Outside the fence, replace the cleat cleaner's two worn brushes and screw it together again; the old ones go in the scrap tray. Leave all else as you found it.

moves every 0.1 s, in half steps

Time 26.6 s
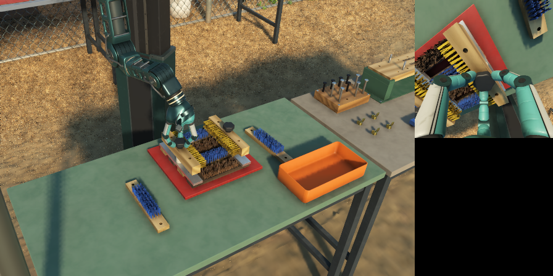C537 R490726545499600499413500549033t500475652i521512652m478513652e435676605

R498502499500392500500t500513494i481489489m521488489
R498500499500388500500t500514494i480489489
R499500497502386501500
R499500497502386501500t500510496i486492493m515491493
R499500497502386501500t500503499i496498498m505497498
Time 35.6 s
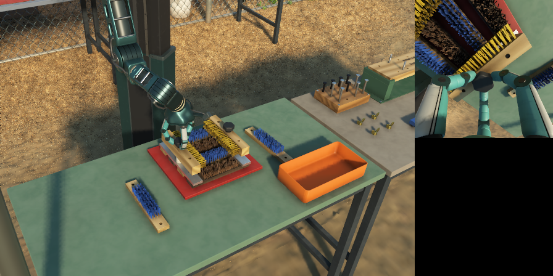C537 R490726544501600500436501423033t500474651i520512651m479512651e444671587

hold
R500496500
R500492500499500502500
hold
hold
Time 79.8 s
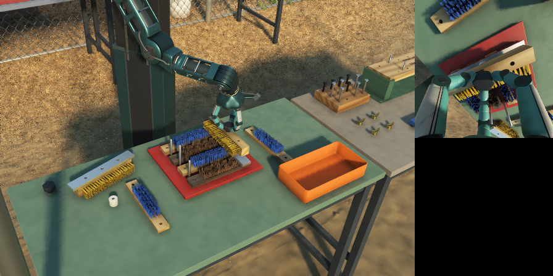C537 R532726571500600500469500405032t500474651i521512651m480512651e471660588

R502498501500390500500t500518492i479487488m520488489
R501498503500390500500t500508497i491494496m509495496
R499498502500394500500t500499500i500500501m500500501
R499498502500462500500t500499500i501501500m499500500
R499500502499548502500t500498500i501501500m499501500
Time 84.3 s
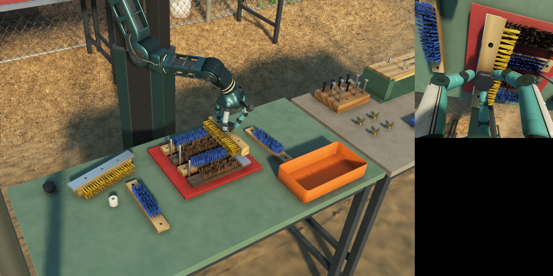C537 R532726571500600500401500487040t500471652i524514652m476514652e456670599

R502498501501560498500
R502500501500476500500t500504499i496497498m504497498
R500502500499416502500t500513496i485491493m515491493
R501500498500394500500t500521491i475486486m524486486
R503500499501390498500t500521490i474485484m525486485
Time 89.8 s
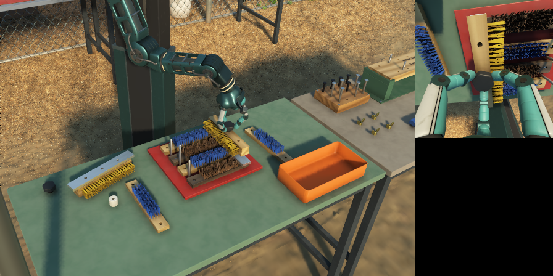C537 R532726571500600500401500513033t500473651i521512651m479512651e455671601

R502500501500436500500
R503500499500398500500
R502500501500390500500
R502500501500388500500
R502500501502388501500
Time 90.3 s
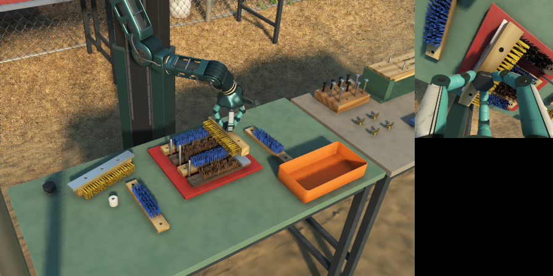C537 R532726571500600499422499437032t500474651i521512650m480512651e462667594

R502500501502388501500
R501500503502388501500
R501500503502388501500
R501500503502388501500t500515494i483490491m518489491
R499500502499390502500t500505498i494496497m506496497
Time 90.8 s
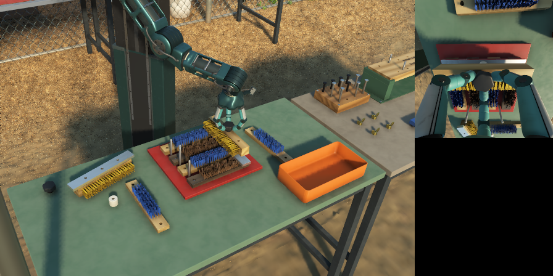C537 R533726571500600500513500401032t500474651i521512650m480512651e479653585

R499500504499404502500t500499500i501500500m499500500
R499500504499478502500t500499500
R497500501500560500500t500499500
R496500500500602500500
R496500500500612500500
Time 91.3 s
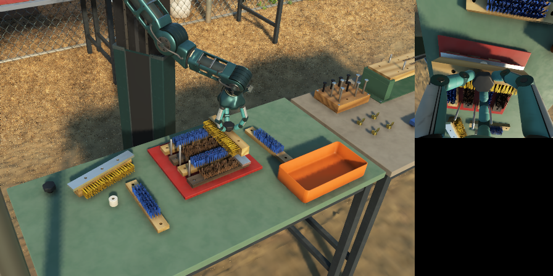C537 R533726571500600500511500401037t500472651i522513651m477513651e479653585

R497500501500612500500
R499502502500612500500t500501500
R499502502500612500500
R500502500501612498500
R500500500499612497500m502499499
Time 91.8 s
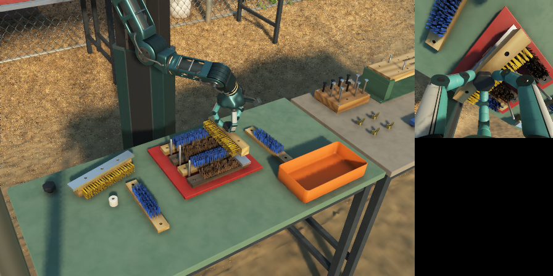C537 R533726571499600501421500438037t500472651i523513651m478513651e462666593

R499500502498612499500t500500501i503502501m498501501
R500500500498610499500t500502500i498499500m503498500
R502500501498602499500t500511496i487492495m513492495
R503500499499568497500t500520491i476486487m523486487
Rt500521490i476486486m525486485
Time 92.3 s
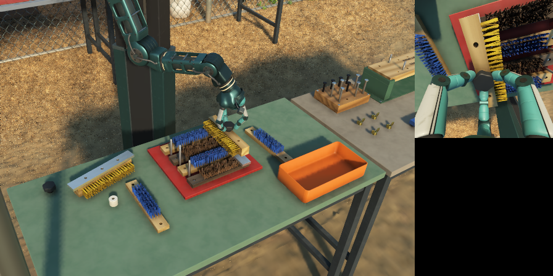C537 R532726571500600501402500522033t500474651i522512651m479512651e455671602

hold
hold
R501500498499456502500t500519491
R501500498499414502500
R501500498500394500500
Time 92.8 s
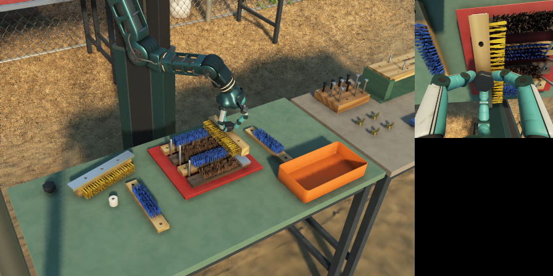C537 R532726571500600500400500495032t500474651i521512651m480512651e456670600

R501500498501388498500
R501500498503386499500
R503500499502386501500
R502500501500388500500
R502500501502388501500
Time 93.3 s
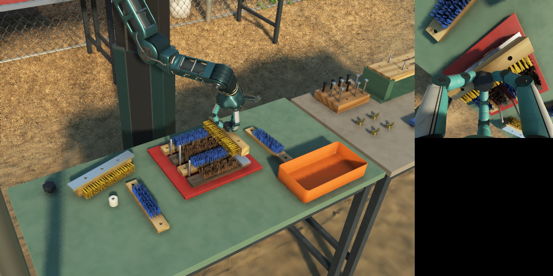C537 R532726571500600499451499413032t500474651i521512650m480512651e467663590

R502500501502386501500
R502500501502386501500t500515494i481489490m519489490
R501500503502388501500t500506498i492496497m508495497
R501500503502398501500t500499500i501500500m499500500
R499500502502468501500t500499500
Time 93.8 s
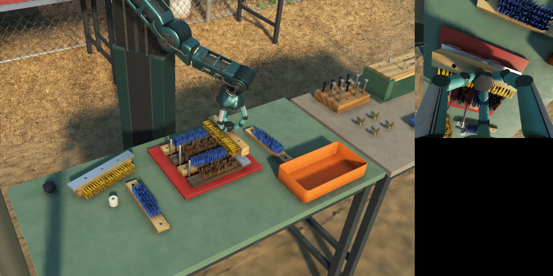C537 R533726571500600500539499408034t500473651i522512651m479512651e485646584

R499500502501554503500i501500500
R497500501499602502500
R497500501500614500500
R499500502501614498500
R499500502501612498500t500499501i502501501m498501501
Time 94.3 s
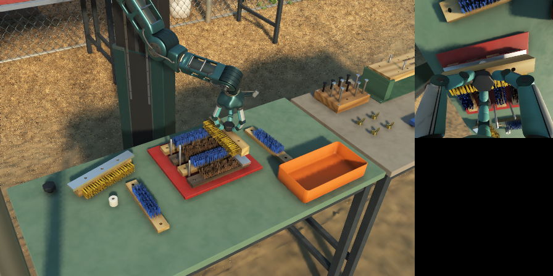C537 R532726571499600500471500404037t500472652i523513651m478513651e472659588

R499500502501612498500t500506498i492496497m508495497
R501500503501604498500t500515494i482490492m518489491
R501500503501534498500t500521490i475485486m526485485
R499500502500452500500t500520491
R502500501500406500500t500519492
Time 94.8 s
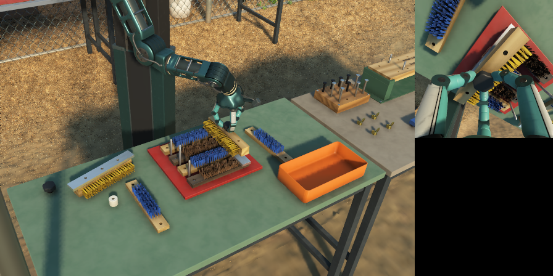C537 R532726571500600500431500427033t500474651i521512650m480512651e464665592

R502500501500396500500
R500500500502396501500i477487487m524486486
R499498502501400503500
R499498502501434503500
R499498502502474501500
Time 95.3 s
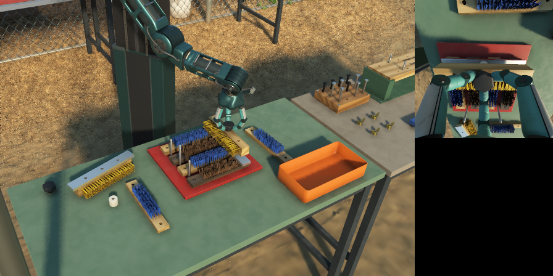C537 R533726571500600500509500400032t500474651i521512650m479512651e478653585

R499500502
hold
hold
R499494502
R499492502
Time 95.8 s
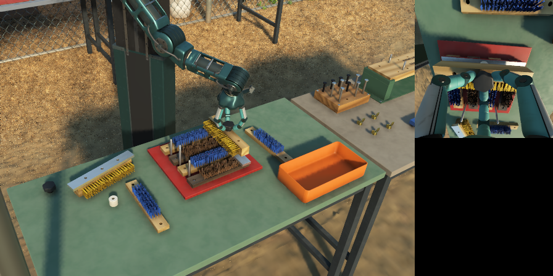C537 R533726571500600501511501401032t500474651i521512650m479512651e479653585

R499494502
hold
hold
hold
R499484502
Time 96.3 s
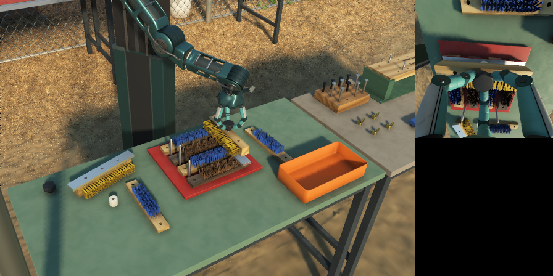C537 R533725571500600501511501401032t500474651i521512650m479512651e478653585

R499472502
R499478502
R500492500
hold
R501500498
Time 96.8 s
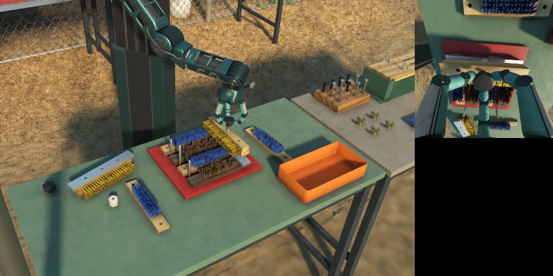C537 R532721571500600501511501401032t500474651i521512650m479512651e478654585

hold
hold
hold
R496490500498514499500
R492480503498530499500
R487484506500544500500
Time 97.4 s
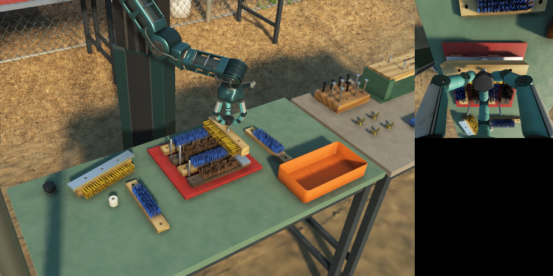C537 R532720571500600500504500400032t500474651i521512650m479512651e475657587

R484492507502552501500
R483498506500554500500
R484500507500554500500
R484502507500554500500
R485500505500554500500
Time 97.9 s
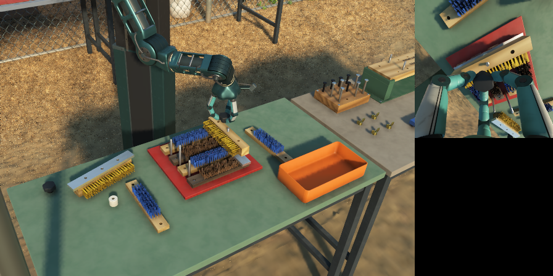C537 R528718573500600500453500412032t500474651i521512650m479512651e463665592

R485500505500554500500
R485500505500554500500
R487502506500548500500
R489500506500538500500
R494500504498520499500
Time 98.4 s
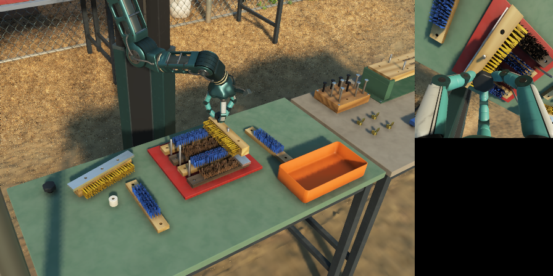C537 R524718575500600501419501441032t500474651i521512650m479512651e454670598

R497500501498506499500
hold
hold
hold
hold
R501502498
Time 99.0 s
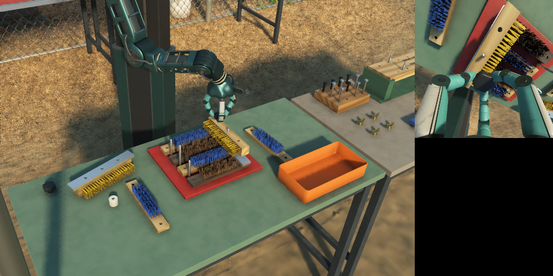C537 R524718575500600500418500443032t500474651i521512650m479512651e453671598

hold
hold
hold
R497500501 B498501503
B492501513
B482501528
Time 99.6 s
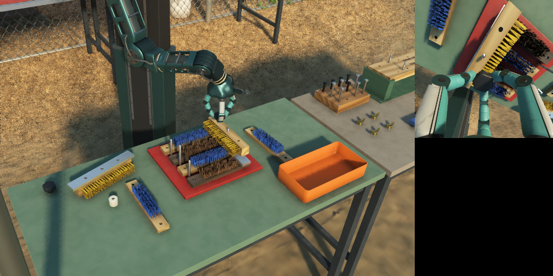C537 R524719576500600500418501443032t500474651i521512650m479512651e454671600

R502498505 B472500545
R505498508 B464499562
R506500511 B458498574
B454497580
B450496586
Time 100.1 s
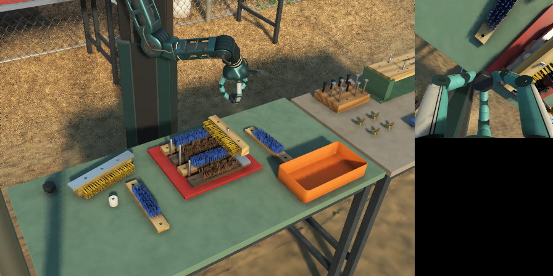C537 R540719612500600500430500429032t500474651i521512650m479512651e466671622

B448495588
B448495586
B449495581
B453495574
B458495565
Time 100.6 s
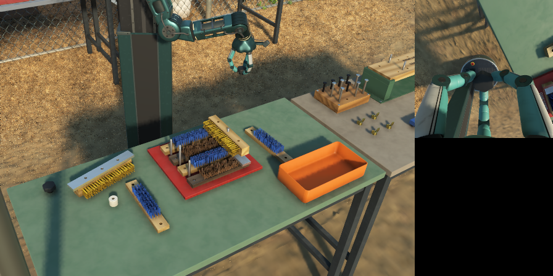C537 R549719663500600500451500413032t500474651i521512650m479512651e475671656

B465496553
B473497538
R498498493 B483497523
B493498510
R501500492 B503498507
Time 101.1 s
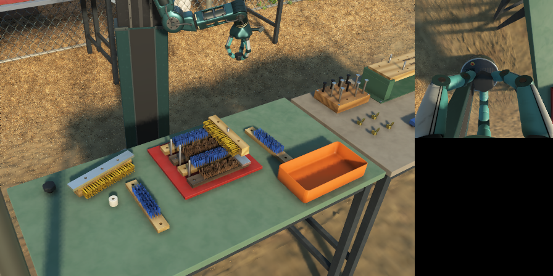C537 R548718695500600500465500406032t500474651i521512650m479512651e476671673

B513498517
Rm523485486 B523498535
R501500498m523485486 B532499553
Rm523485486 B539500567
Rm523485486 B544501576
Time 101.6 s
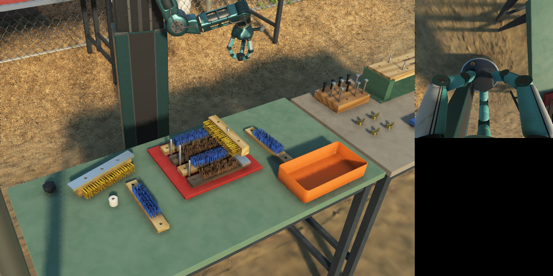C537 R549718694500600500474500403032t500474651i521512650m479512651e481671664

Rm523485486 B548502582
Rm523485486 B549503585
Rm523485486 B549503584
Rm523485486 B546503578
Rm523485486 B541503571
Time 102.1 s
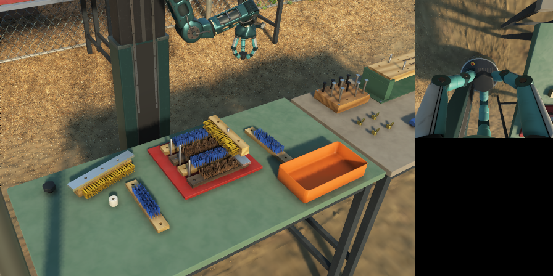C537 R553718698500600500503500400032t500474651i521512650m479512651e495671652

Rm523485486 B535503561
Rm523485486 B527502546
Rm523485486 B517502530
Rm523485486 B507501514
R497500501m523485486
